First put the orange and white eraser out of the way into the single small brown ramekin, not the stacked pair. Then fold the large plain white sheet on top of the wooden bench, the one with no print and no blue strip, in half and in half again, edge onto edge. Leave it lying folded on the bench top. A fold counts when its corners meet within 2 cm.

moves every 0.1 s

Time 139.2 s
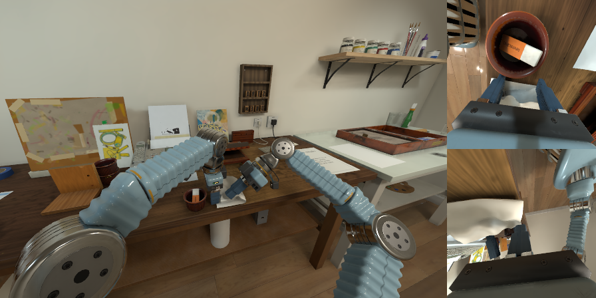C523 R504587349425563479527500404000e600590316 L490594360496597523471477593064e451553279

L504497501501512500500
R499499499 L504498501499515500500
R499499499 L504499501497515500500
L503501500496512500500
L502502500494508499500
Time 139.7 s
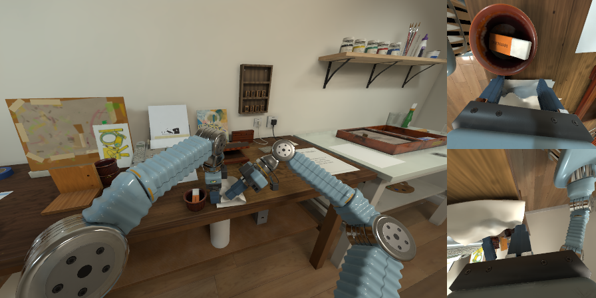C523 R504587349424561479527500404000e601591316 L492594361501598522493478597067e451555281

L500502499493503499500
L500503499492501500497
L500503499491500501500
L500504499491500501500
L500504499491500500500
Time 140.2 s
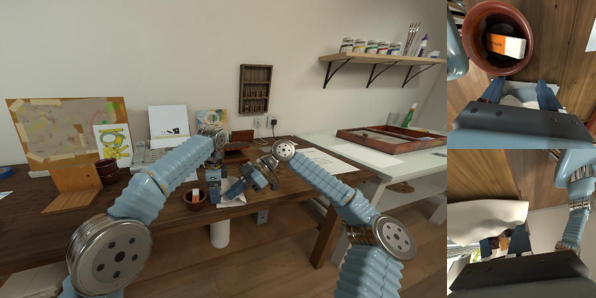C523 R504587349424561479527500404000e601591316 L493596361501600508496493600064e456561289

L499503499492500500500
hold
L499500499498500500500
hold
hold
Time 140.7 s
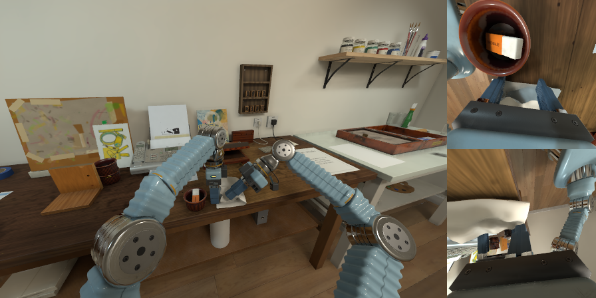C523 R504587349424561479527500404000e601591316 L492597361502600500496500600064e459566293

R497504499
R495509499
R495511500
R496510500
R496509499e501509504 L499499498499500500500
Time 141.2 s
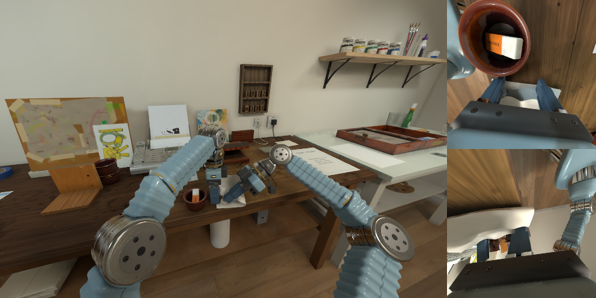C523 R502592349424561478527500404000e601593316 L492597361502600500496500600064e459566293

R496508499e501509504 L499500499499500500505
R498505499e500504502 L499500500500499500500
Re500501500 L499499501500499500505
L499499501500498500500
L499499502500498500504
